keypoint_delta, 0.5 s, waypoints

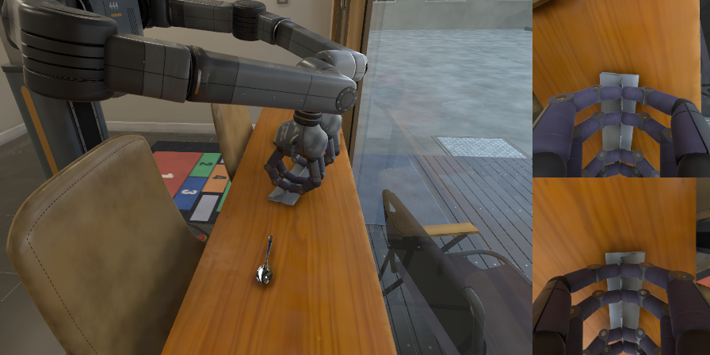R 54 411 688, -16 98 7, -90 -17 41, 0, tips 22 -9 156, 22 7 157, -22 7 157, -22 -8 156. L 110 410 809, -15 99 7, 90 17 -41, 0, tips 22 8 156, 22 -8 157, -22 -7 157, -22 9 156. Camera 436, -1 49 87, 100 2 0

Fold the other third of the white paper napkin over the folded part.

R508509496505501499497500503t500510494i500484490m500485491r500515491 L509508496504502498496500502t500490494i500516490m500516490r500484490
